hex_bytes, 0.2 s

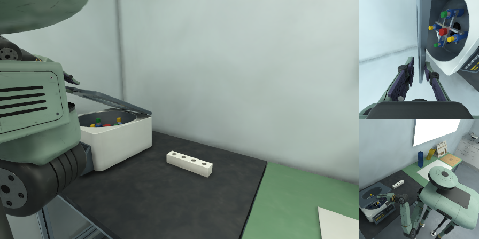R -406 69 666, 9 42 90, -25 89 -38, 24. Base. Camera 385, 1 27 96, 100 -2 0

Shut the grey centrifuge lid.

8038E281687E8817C9CCA800800800
